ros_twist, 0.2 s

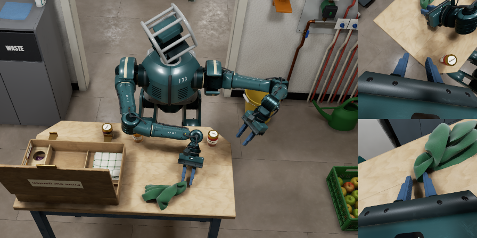R 559 93 22, 77 -17 -62, -21 -98 0, 26. L 437 327 190, 27 -46 -85, -87 -50 0, 40. Base. Camera 1552 27 1586, -66 1 -75, -2 100 3

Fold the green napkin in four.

right_twist: {linear: {x: 0.027, y: -0.006, z: 0.001}, angular: {x: 0.00, y: 0.00, z: 0.00}}
right_gripper: {position: 0.026}
left_twist: {linear: {x: 0.000, y: 0.000, z: 0.000}, angular: {x: 0.00, y: 0.00, z: 0.00}}
left_gripper: {position: 0.040}
cmd_vel: {linear: {x: 0.000, y: 0.000}, angular: {z: 0.00}}
